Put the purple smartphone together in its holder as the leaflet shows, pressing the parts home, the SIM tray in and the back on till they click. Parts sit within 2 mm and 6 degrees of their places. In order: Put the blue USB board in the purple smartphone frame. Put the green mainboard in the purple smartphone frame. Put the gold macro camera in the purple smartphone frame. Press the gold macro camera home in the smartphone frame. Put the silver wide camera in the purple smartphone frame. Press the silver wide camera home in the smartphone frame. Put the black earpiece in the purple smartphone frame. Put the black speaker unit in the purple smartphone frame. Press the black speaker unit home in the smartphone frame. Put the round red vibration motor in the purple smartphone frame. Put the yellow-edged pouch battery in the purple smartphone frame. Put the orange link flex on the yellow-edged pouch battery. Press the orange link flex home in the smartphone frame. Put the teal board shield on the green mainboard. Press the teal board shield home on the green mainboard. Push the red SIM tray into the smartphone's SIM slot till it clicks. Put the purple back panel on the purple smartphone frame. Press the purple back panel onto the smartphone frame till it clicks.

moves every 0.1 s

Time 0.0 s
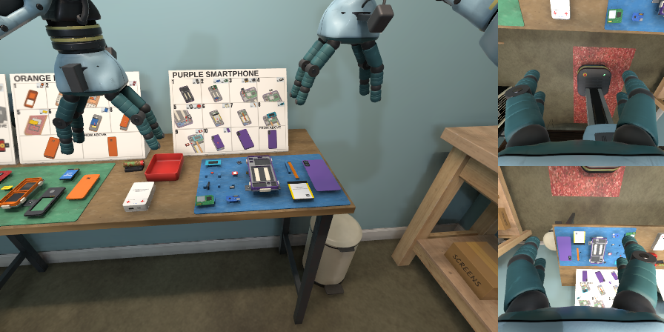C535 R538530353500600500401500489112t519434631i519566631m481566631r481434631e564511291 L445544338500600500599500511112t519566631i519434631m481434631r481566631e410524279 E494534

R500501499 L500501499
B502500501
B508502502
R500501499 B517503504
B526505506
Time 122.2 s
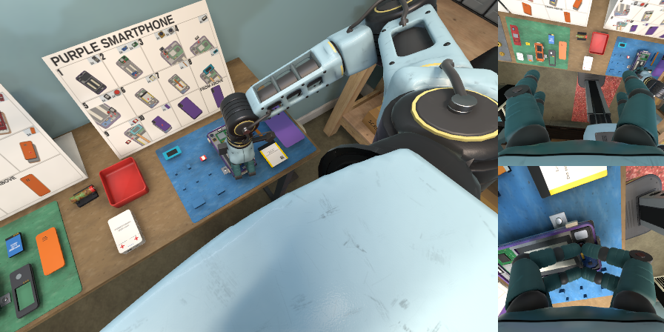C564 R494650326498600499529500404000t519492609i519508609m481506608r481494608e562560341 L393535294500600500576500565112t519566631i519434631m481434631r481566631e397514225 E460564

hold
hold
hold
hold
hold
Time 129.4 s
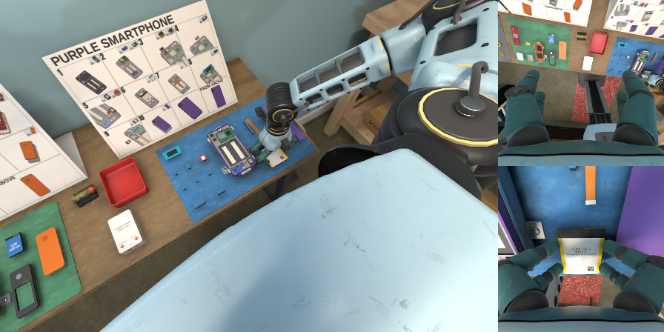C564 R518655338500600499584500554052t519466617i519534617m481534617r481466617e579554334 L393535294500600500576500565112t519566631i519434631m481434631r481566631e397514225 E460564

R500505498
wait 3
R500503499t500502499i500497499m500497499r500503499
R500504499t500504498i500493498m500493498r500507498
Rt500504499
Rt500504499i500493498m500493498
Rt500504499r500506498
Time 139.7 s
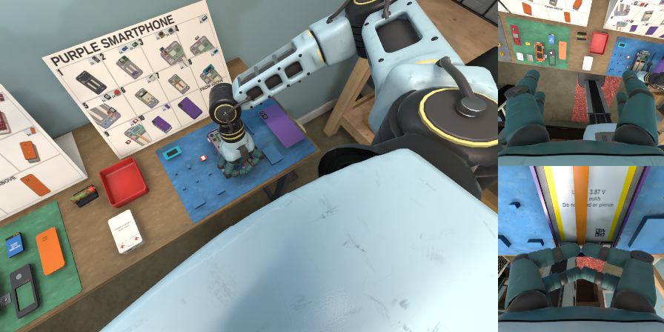C564 R496649321516596475585500553001t519492609i519509609m481506608r481494608e553557344 L393535294500600500576500565112t519566631i519434631m481434631r481566631e397514225 E460564

Rt500501500i500499500m500499500r500501500
Rt500499500i500502500m500501500r500499500
Rt500497500i500503500m500503500r500497500
hold
Ri500501500m500503500r500497500
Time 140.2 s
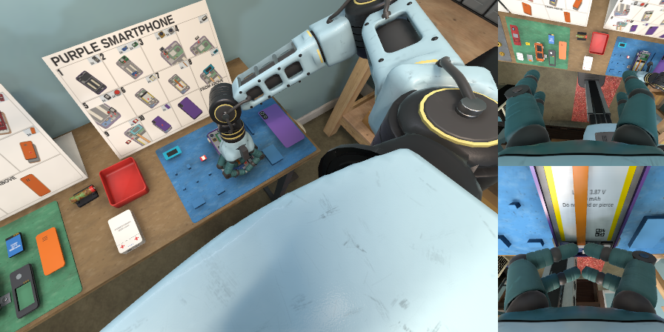C564 R496649321516596475585500553006t519489609i519511609m481509608r481491608e553557344 L393535294500600500576500565112t519566631i519434631m481434631r481566631e397514225 E460564

hold
Rm500502501r500498501
R500500499
R499497500501504501500
R497493501502509501500
R495494503503520501500
R493497506504529502500
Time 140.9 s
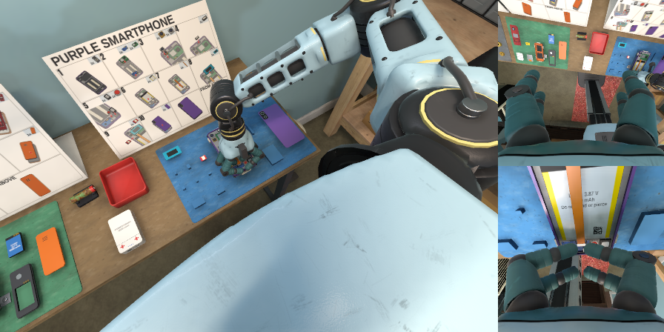C564 R495647322512596475590500544006t519489609i519511609m481511609r481489609e555557343 L393535294500600500576500565112t519566631i519434631m481434631r481566631e397514225 E460564

R491500507505536502500
R490500508506540501500
R489500508507541500500e504499499
R489500509507541500500e501497500
R488500509507541499500
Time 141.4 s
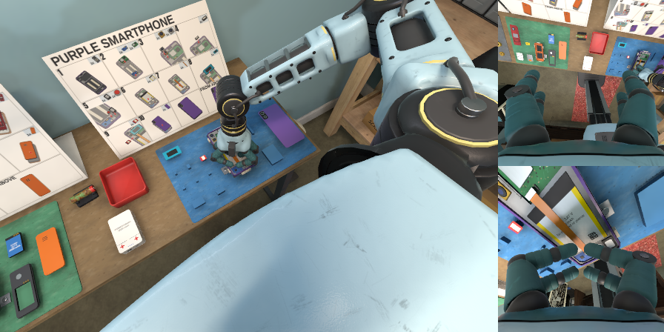C564 R490646326497598482599500485006t519489609i519511609m481511609r481489609e559556343 L393535294500600500576500565112t519566631i519434631m481434631r481566631e397514225 E460564

R488500508506541499500
R489500508506541498500
R489501508505539497500
R490501507504535496500
R491501506504530497500
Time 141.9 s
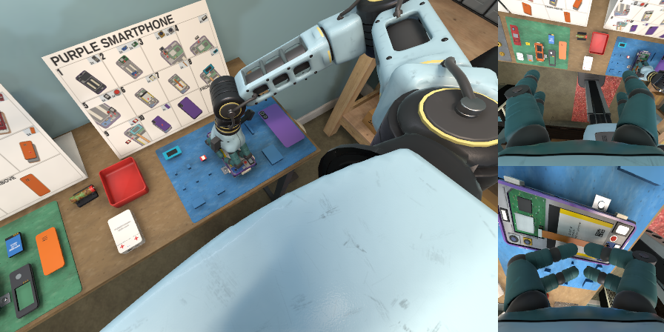C564 R485646331494600493572500430006t519489609i519511609m481511609r481489609e556557343 L393535294500600500576500565112t519566631i519434631m481434631r481566631e397514225 E460564

R493500504503523498500
R495500502502517498500
R498500500501510499500
hold
hold
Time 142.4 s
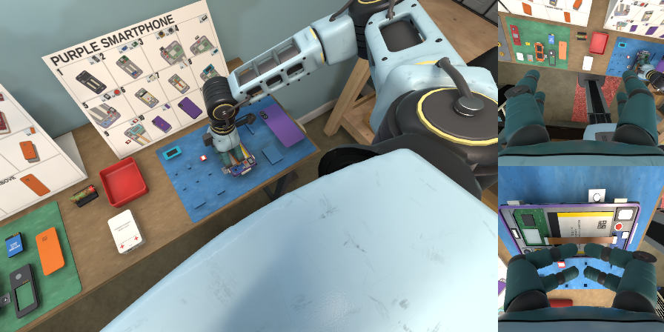C564 R483646332495600497552500415006t519489609i519511609m481511609r481489609e554558343 L393535294500600500576500565112t519566631i519434631m481434631r481566631e397514225 E460564

hold
R500501499
R499503499500499499500
R499504498
R500505498
R500506498
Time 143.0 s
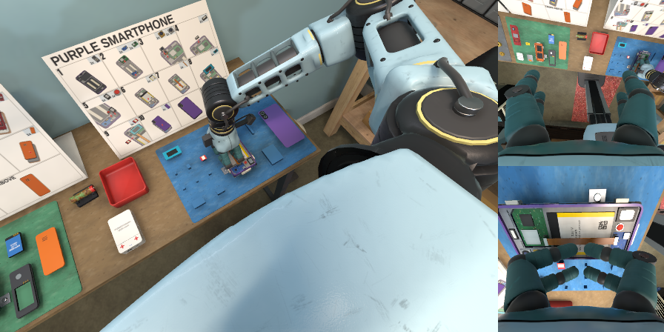C564 R483647332496600497553500415006t519489609i519511609m481511609r481489609e553558343 L393535294500600500576500565112t519566631i519434631m481434631r481566631e397514225 E460564

R500506499
R500506499
R500505499
R500504498
R500503498
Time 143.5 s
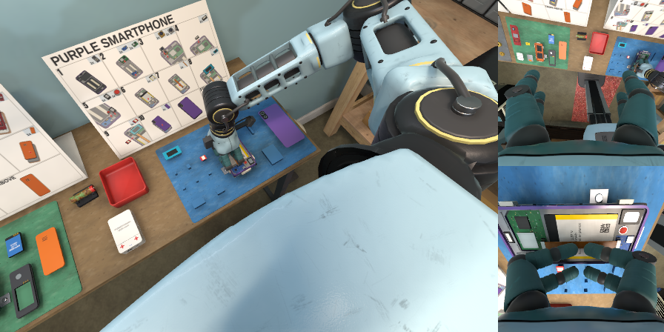C564 R483649332496600497553500415006t519489609i519511609m481511609r481489609e552559343 L393535294500600500576500565112t519566631i519434631m481434631r481566631e397514225 E460564

R500504498
R500505498
R500505498
R500500499
R500500499
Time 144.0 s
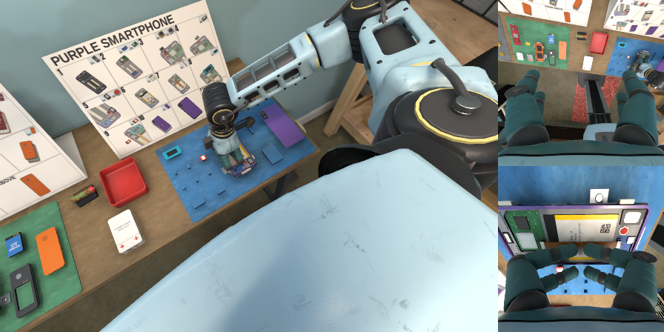C564 R483650332496600498553500415006t519489608i519511608m481511609r481489609e552560344 L393535294500600500576500565112t519566631i519434631m481434631r481566631e397514225 E460564

Rt500500501
Rt500500501
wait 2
R500498498
R500495498
R500492498
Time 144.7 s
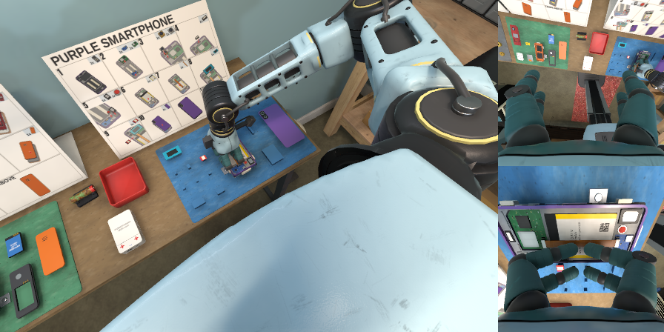C564 R483649332496600497553500415006t519489609i519511609m481511609r481489609e553559343 L393535294500600500576500565112t519566631i519434631m481434631r481566631e397514225 E460564

R500491498
R500493499
hold
hold
hold
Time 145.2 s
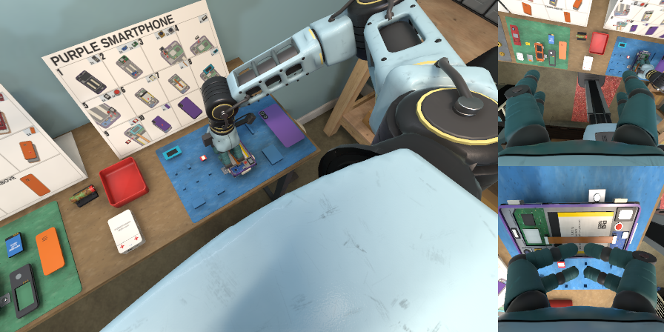C564 R483646332496600497553500415006t519489610i519511609m481511609r481489609e554558343 L393535294500600500576500565112t519566631i519434631m481434631r481566631e397514225 E460564

R488500499t500494500i500506500m500506500r500494500
R475499500t500492500i500508500m500508500r500491500
R455499502501500499500
R440499504
R430501505502499498500m500502500r500498500
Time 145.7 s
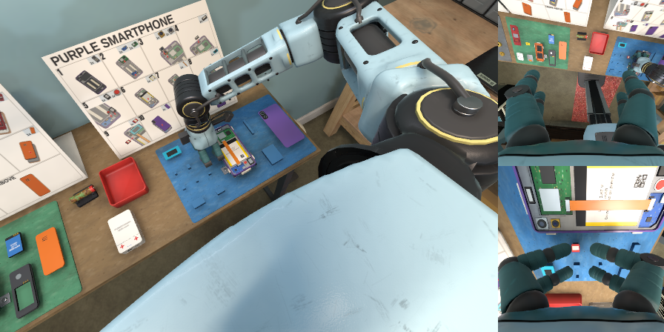C564 R467646334497600498553499415021t519481610i519519609m481519609r481481609e540560344 L393535294500600500576500565112t519566631i519434631m481434631r481566631e397514225 E460564

R428505504502499498500
R434509503502500498500
R442512502
R457513502502500500500
R471511501
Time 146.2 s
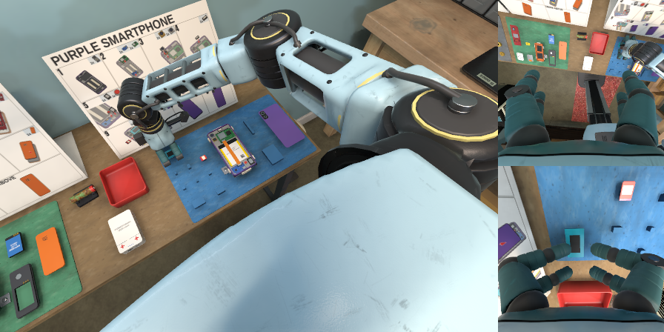C564 R441650336501600499554498416022t519481610i519519609m481519609r481480609e513566336 L394535294500600500576500565112t519566631i519434631m481434631r481566631e397514225 E460564

R485507500
hold
hold
R500501499
hold
hold
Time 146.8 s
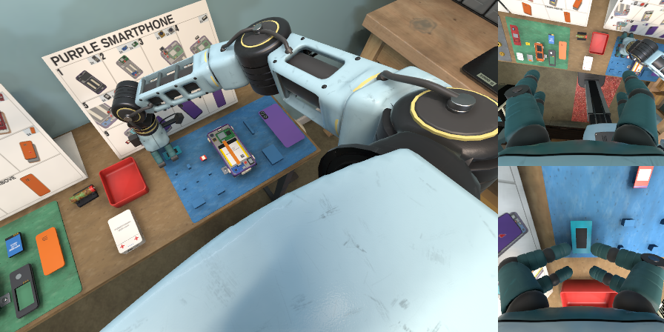C564 R438651336500600500554500416022t519481610i519519609m481519609r481480609e509567333 L394535294500600500576500565112t519566631i519434631m481434631r481566631e397514225 E460564

R500505499
R500509499
R500513499
R500514499
R500512498
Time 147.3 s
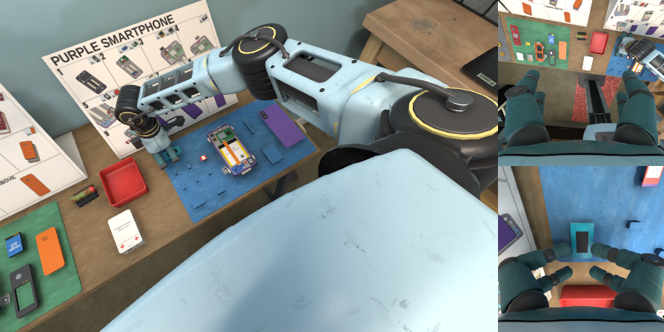C564 R438655336500600500554500416022t519481610i519519609m481519609r481480609e508569332 L394535294500600500576500565112t519566631i519434631m481434631r481566631e397514225 E460564

R501509498
hold
R500502499
R500501499500501500500
Rt500499499i500501500
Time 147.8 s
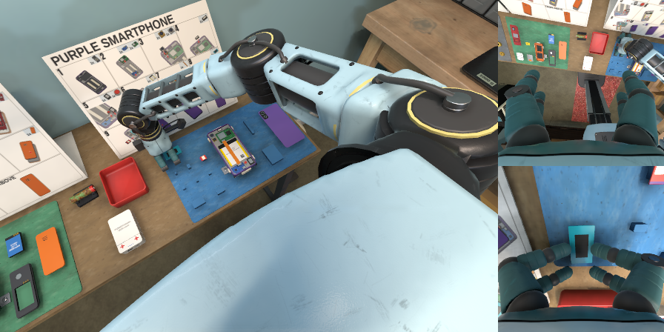C564 R438658336500600500554500416022t519481610i519519609m481519609r481480609e507570331 L394535294500600500576500565112t519566631i519434631m481434631r481566631e397514225 E460564

hold
Rt500500499i500496500m500496500r500505500
Rt500502499i500497499m500497499r500503499
Rt500504498i500495497m500495497r500505497
Rt500504499i500497498m500497498r500502498
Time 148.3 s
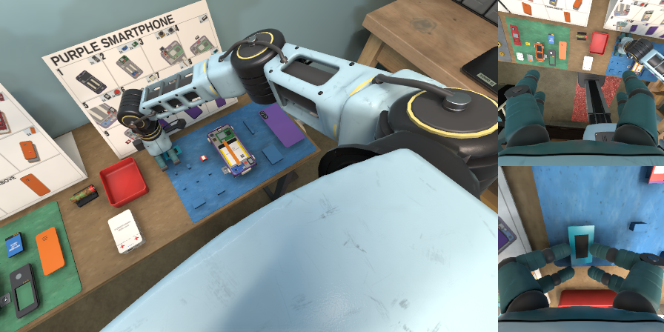C564 R438658336500600500553500415020t519481608i519518609m481516608r481484608e507570331 L393535294500600500576500565112t519566631i519434631m481434631r481566631e397514225 E460564

Ri500496498m500497498r500502498
Rt500503499i500495498r500502499
Rt500503499m500498499
Rr500502500
R501500499
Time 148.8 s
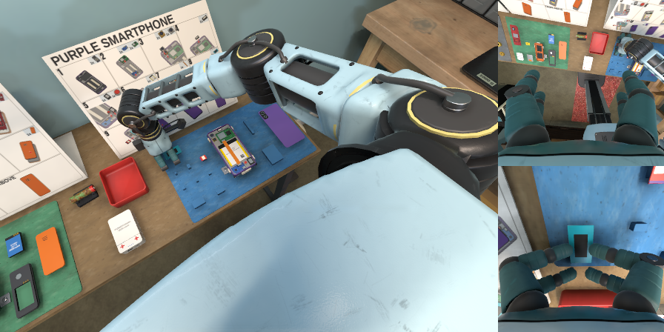C564 R438657336500600500553500415018t519483608i519517608m481513606r481486606e507570331 L393535294500600500576500565112t519566631i519434631m481434631r481566631e397514225 E460564

R503496499i500495498
R507491501m500499500
R518485504
R531481508
R544479513e543480525
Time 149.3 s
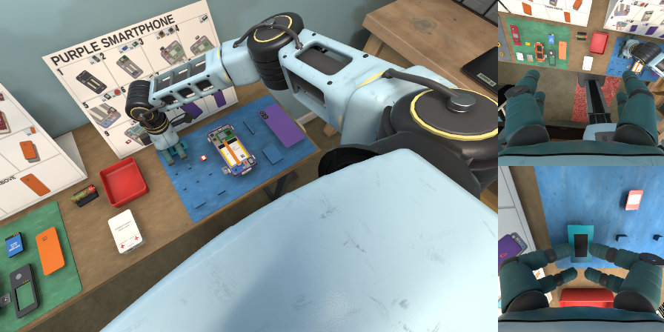C564 R446652339500600500553500415018t519483608i519517609m481512606r481487607e514567336 L394535294500600500576500565112t519566631i519434631m481434631r481566631e397514225 E460564

R553479516
R558486517
R559495517
R553501515
R545503513
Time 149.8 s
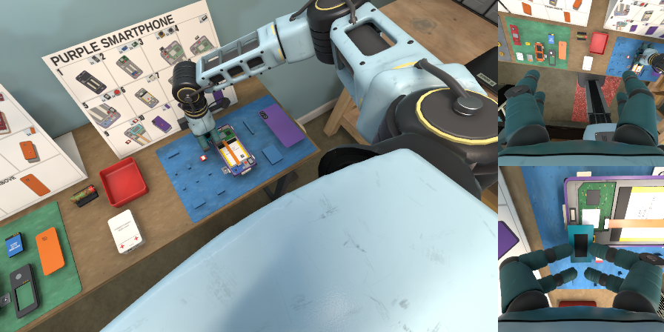C564 R470648346499600500553501415018t519483608i519517609m481512606r481487607e538560344 L393535294500600500576500565112t519566631i519434631m481434631r481566631e397514225 E460564

R533504509
R523504506
R513503502
hold
hold
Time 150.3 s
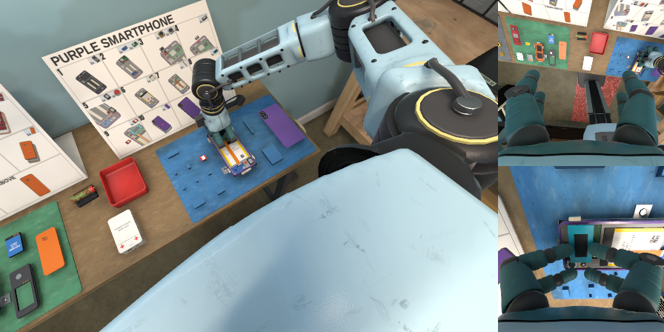C564 R478649349500600500553500415018t519483608i519517609m481512606r481487607e546560344 L393535294500600500576500565112t519566631i519434631m481434631r481566631e397514225 E460564

hold
hold
R500502498
R499505498
R499505498501499500500
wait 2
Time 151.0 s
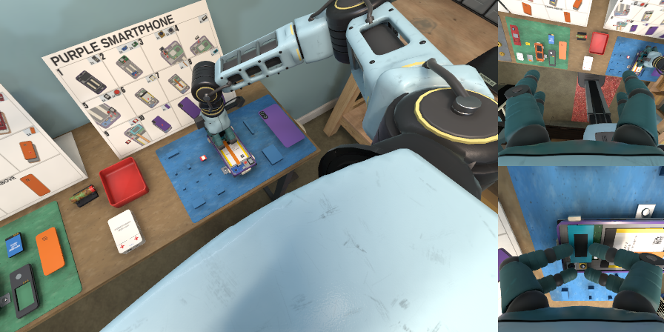C564 R478650349500600500554500416018t519483608i519517609m481512606r481487607e546560344 L393535294500600500576500565112t519566631i519434631m481434631r481566631e397514225 E460564

hold
Rt500502499i500497498
Rt500501500i500501500
Rt500498500i500502500m500502500r500498500
Rt500497500i500503500m500503500r500497500
Rt500498500i500502500m500505501r500496501
Ri500501500m500505501r500496501
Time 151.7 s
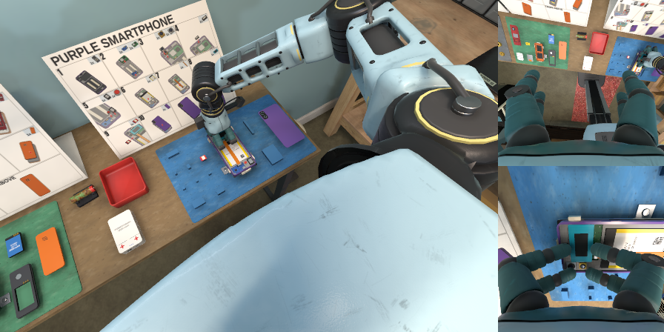C564 R478650349500600500554500416022t519481608i519519609m481514606r481485607e546560344 L393535294500600500576500565112t519566631i519434631m481434631r481566631e397514225 E460564

R500498499499500501500t500500501m500504502r500496502
R500495499497500504500m500503502
R500494498496500507500
R499496498495500508500
R499499498496500507500m500501501
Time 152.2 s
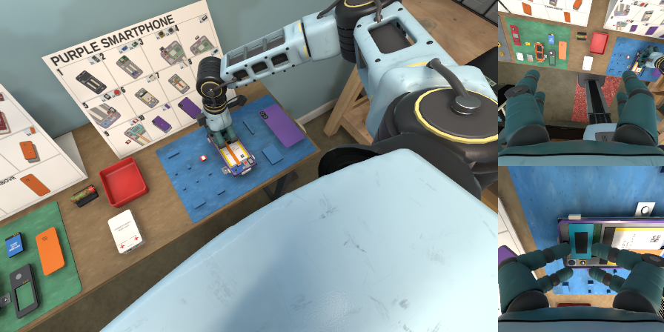C564 R477648348493600496554500416022t519481609i519520609m481519609r481481609e549560344 L393535294500600500576500565112t519566631i519434631m481434631r481566631e397514225 E460564

R499500499
hold
hold
hold
R501501498500501500500t500505500i500495500m500495500r500505500
R501503498499501500500
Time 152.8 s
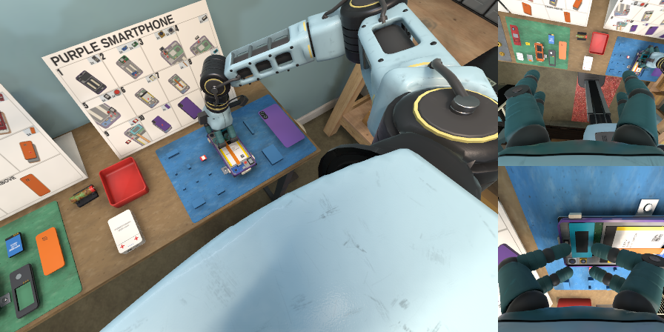C564 R477648348490599494554500416022t519481609i519519609m481519609r481481609e551560343 L393535294500600500576500565112t519566631i519434631m481434631r481566631e397514225 E460564

Rt500505500i500495500m500495500
R500503499t500505500i500495500m500495500r500505500
R500503499t500505500i500495500m500495500r500505500
R500504498t500505500i500495500m500495500
R500504498t500505500i500495500m500495500r500505500
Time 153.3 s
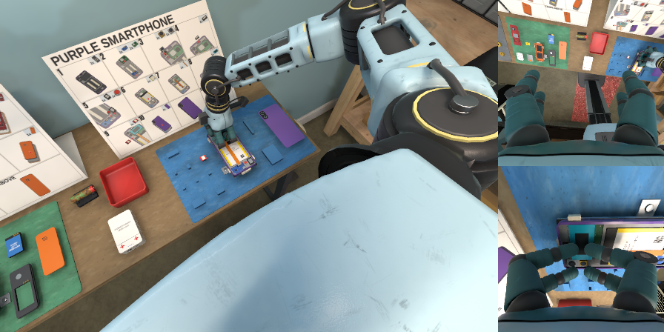C564 R477649348490599493553500415005t519490609i519511609m481511609r481489609e551561343 L393535294500600500576500565112t519566631i519434631m481434631r481566631e397514225 E460564

R500504498t500505500i500495500m500495500r500505500
Rt500504501i500496501m500495500
Ri500496501m500496500r500504501
R500502498t500501500i500498499m500497498r500502499
R500501499t500503498i500495497m500495496r500505496
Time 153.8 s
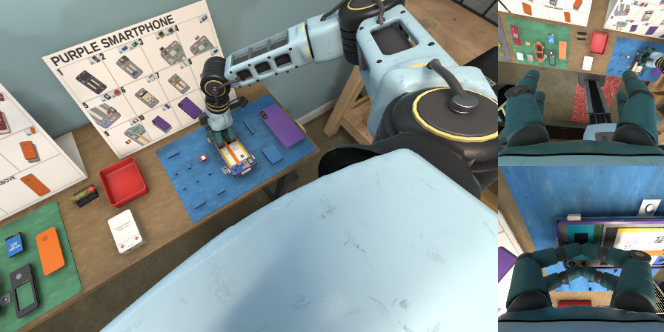C564 R477650349490599493553500415000t519495609i519507609m481506610r481493610e550561344 L393535294500600500576500565112t519566631i519434631m481434631r481566631e397514225 E460564

R500501499r500505496
Rm500495496
hold
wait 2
R500497498
R500494498
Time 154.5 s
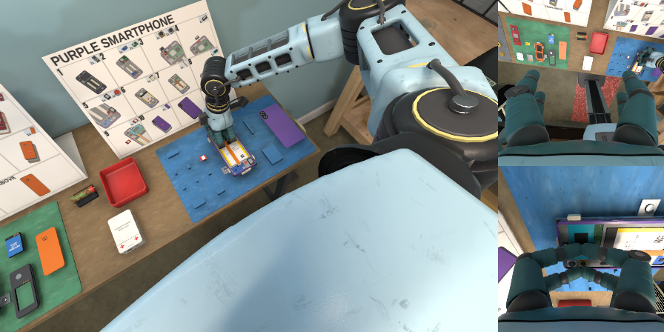C564 R477649348490599493553500415000t519495609i519507609m481506609r481494609e551561343 L393535294500600500576500565112t519566631i519434631m481434631r481566631e397514225 E460564

R500493498i500495497
hold
R500499499
Rt500503498
hold
R499500497
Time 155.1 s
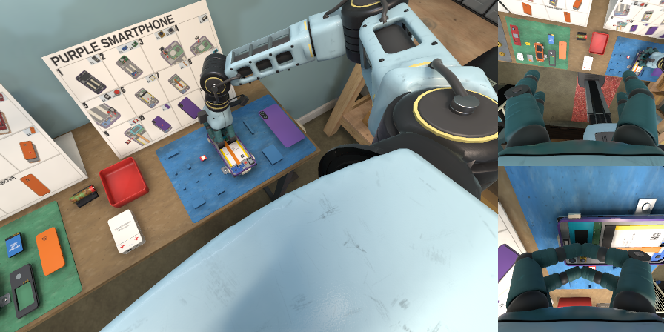C564 R477648348490599493553500415000t519495609i519507609m481506609r481494609e551560343 L393535294500600500576500565112t519566631i519434631m481434631r481566631e397514225 E460564

R494499492t500500499i500498498m500498498r500502498
R486499485501500500500t500496500i500503500m500503499r500497500
R475499474502500498500t500493500i500506500m500507500r500493500
R467501465502500497500t500493500
R466507463502500497500
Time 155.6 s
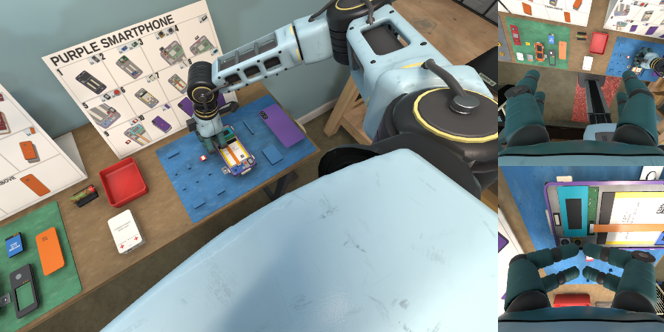C564 R470647341492600495553500415006t519489609i519511609m481511609r481489609e544561344 L393535294500600500576500565112t519566631i519434631m481434631r481566631e397514225 E460564

R470513467
R478516475501500499500
R485514483
hold
R497504495
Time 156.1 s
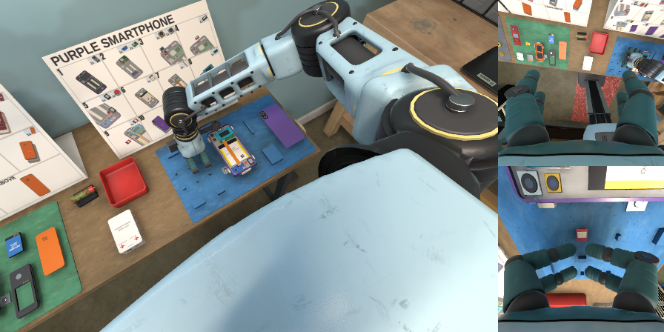C564 R460653331494600496553500415010t519487609i519513609m481513609r481487609e532566342 L393535294500600500576500565112t519566631i519434631m481434631r481566631e397514225 E460564

hold
hold
R500500499
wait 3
R501500499
hold
R500500499
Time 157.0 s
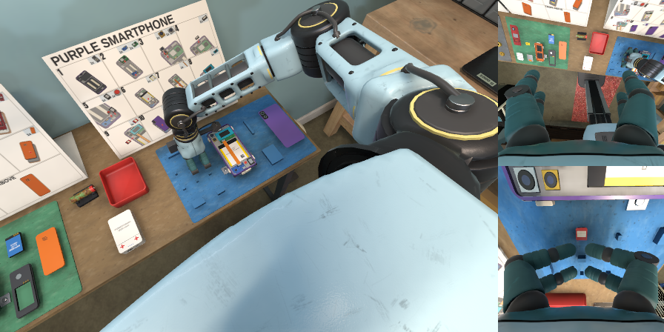C564 R460653331494600496553500415010t519487609i519513609m481513609r481487609e532566342 L393535294500600500576500565112t519566631i519434631m481434631r481566631e397514225 E460564

R500500499
hold
R500500499
R500502499
R499505498500499499500
R499509497
R499511497
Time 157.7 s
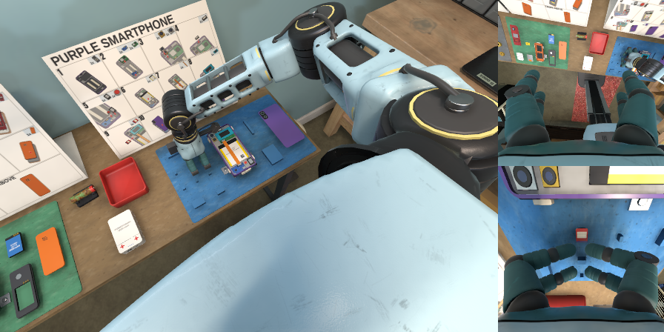C564 R460655330494600496554499416010t519487609i519513609m481513609r481487609e531566342 L393535294500600500576500565112t519566631i519434631m481434631r481566631e397514225 E460564

R500510498501500500500
R500507498
R500504498
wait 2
R500501499
hold
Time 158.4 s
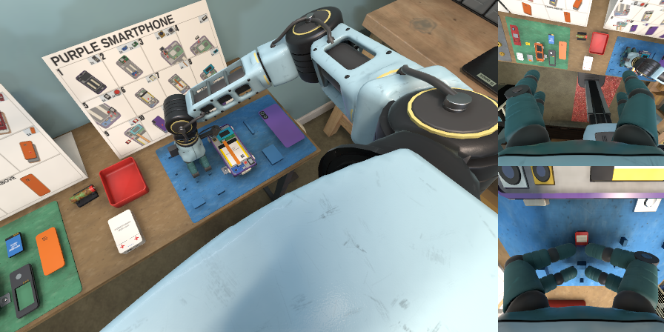C564 R460657330494600496554500416010t519487609i519513609m481513609r481487609e530568341 L393535294500600500576500565112t519566631i519434631m481434631r481566631e397514225 E460564

hold
Rt500505500i500495500m500495500r500505500
R500501499
Rm500495500
Rt500499500i500500499m500495500r500505500
R500501498t500500499i500500499m500496500r500505500
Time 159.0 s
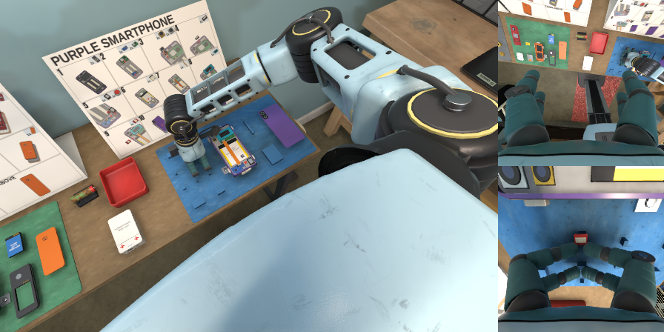C564 R460657331494600496554500416005t519489610i519511610m481507609r481492609e530568341 L393535294500600500576500565112t519566631i519434631m481434631r481566631e397514225 E460564

Rt500502499i500497498m500499499r500501499
R501497499t500504498i500494497m500497497r500503497
R503492501m500497496
R508488507t500504497e509491504
R513486511i500494496e514487506
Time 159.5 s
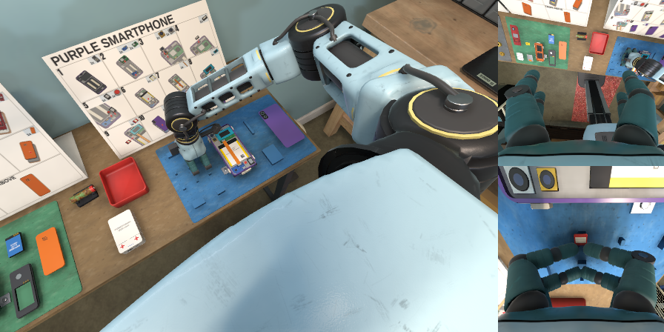C564 R461655331494600497554500416005t519489609i519511610m481506608r481494608e532567342 L393535294500600500576500565112t519566631i519434631m481434631r481566631e397514225 E460564

R514487512m500497498
R512490509
R507494505
hold
hold
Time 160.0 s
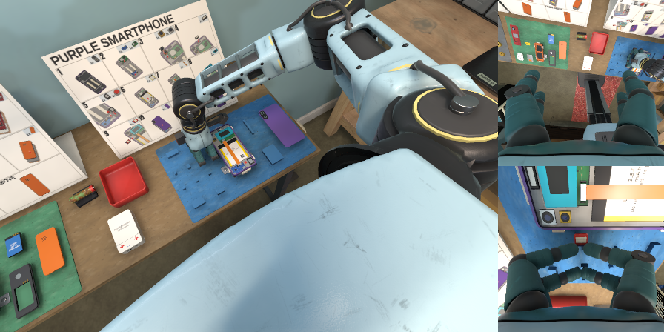C564 R465651335494600496554500416005t519490609i519511610m481506608r481494608e537563343 L393534294500600500576500565112t519566631i519434631m481434631r481566631e397514225 E460564

hold
R500500499499500501500
R501499499492501510500
R503497499486501519500
R504497500488501517500
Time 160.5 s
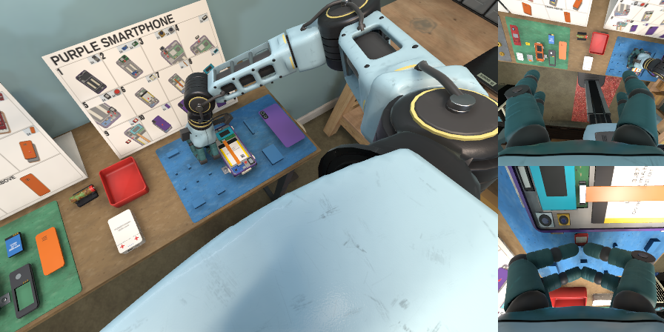C564 R466650335481597486553498415005t519490609i519511610m481506608r481494608e543563343 L393534294500600500576500565112t519566631i519434631m481434631r481566631e397514225 E460564

R504498501494501510500
R502499501
R502500500
R503500500
R504501500
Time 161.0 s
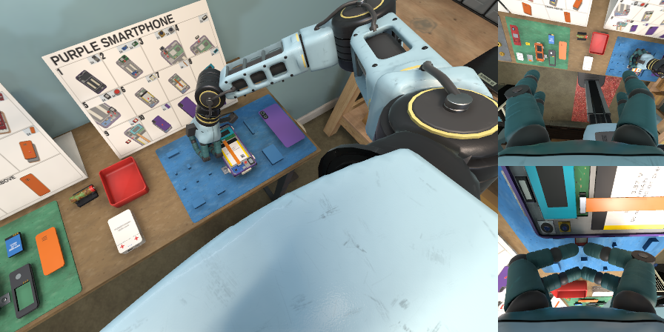C564 R467649336476596483553499415005t519490609i519511610m481506608r481494608e549564343 L393534294500600500576500565112t519566631i519434631m481434631r481566631e397514225 E460564

R504501500t500503499i500493495
R503501501
R503500501
R503500501
hold
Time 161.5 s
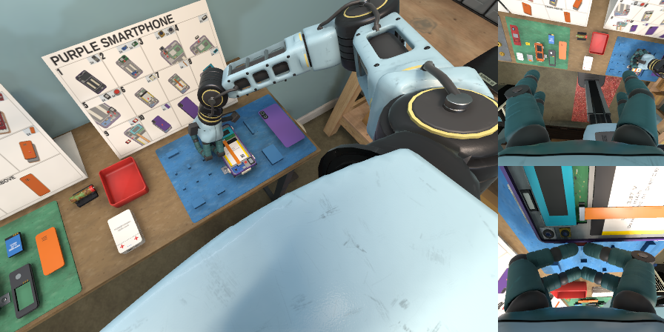C564 R468649337476596483553498415005t519489610i519510610m481506608r481494608e550564343 L393534294500600500576500565112t519566631i519434631m481434631r481566631e397514225 E460564

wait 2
Ri500495496m500498498
Rt500501500i500498499m500499500r500501500
Rt500499500i500501500m500501500r500499500
Rt500496500i500503500m500503500r500497500
Rt500495500i500505500m500504500r500496500
